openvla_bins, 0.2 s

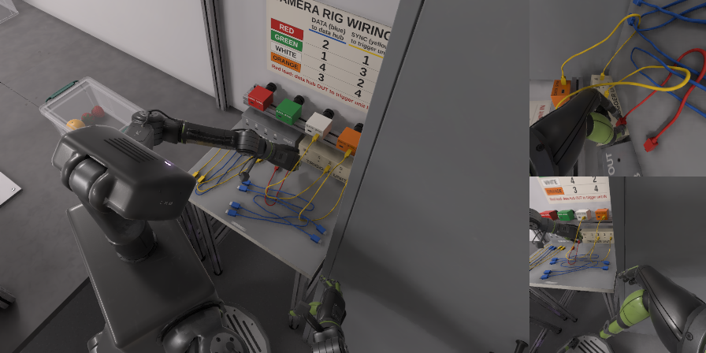R 111 300 952, -43 10 90, 71 -57 41, 96, tips 15 -12 123, 21 106 124, 4 106 125, -13 107 122, -28 104 102. L 92 -44 1303, 29 2 96, -89 -37 27, 0, tips 15 -35 124, 16 -58 125, 6 -43 72, -10 -41 64, -21 -39 57. Base. Camera 1085, -1 -58 -81

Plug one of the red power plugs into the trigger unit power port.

128 128 128 128 128 128 255 128 128 128 128 128 128 128 128 128 128 128 128 128 128 128 141 124 130 128 137 139 0 128 125 127 129 131 127 128 128 127 128 128 127 128 128 128 128 128 128
